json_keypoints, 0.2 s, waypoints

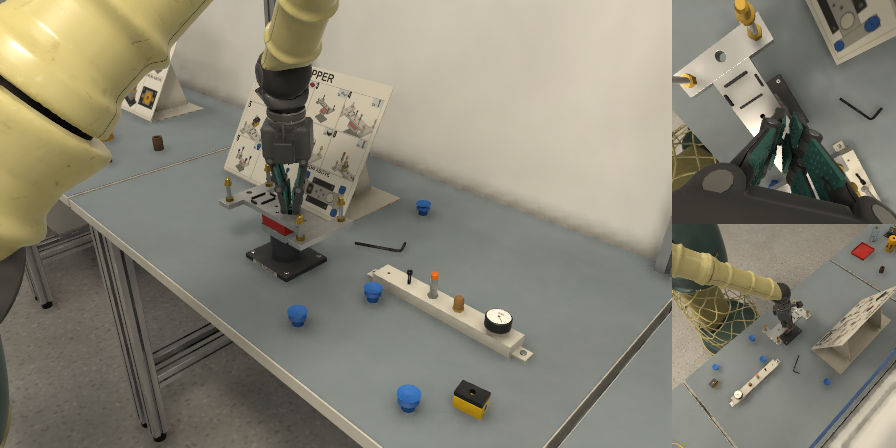R 684 -124 125, 6 3 -100, 42 -91 0, 8. Camera -61 -647 576, 76 44 -48, 50 -87 -1
{"arm": {"points": [676.4, -127.9, 244.6, 677.9, -111.8, 124.9, 689.7, -137.1, 124.9]}}

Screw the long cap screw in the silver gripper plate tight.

{"arm": {"points": [676.2, -131.6, 244.4, 684.4, -121.5, 124.7, 684.2, -141.5, 124.6]}}
